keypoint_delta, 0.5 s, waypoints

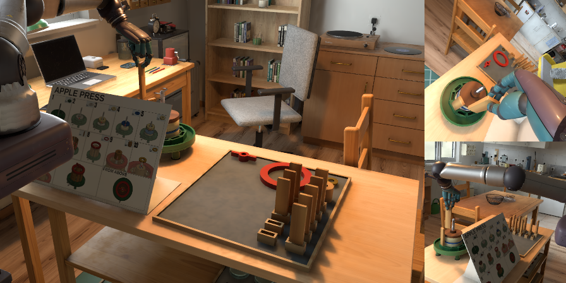R -230 347 1379, 1 100 0, 95 -1 -31, 7, tips 15 36 125, 24 57 126, 7 59 126, -10 40 64, -22 39 58. Base. Camera 651, 0 41 91, 100 -1 0

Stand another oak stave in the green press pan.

R503583498508499500495499504t501504499i500496499m500498500r500500501l500500501 B500500500
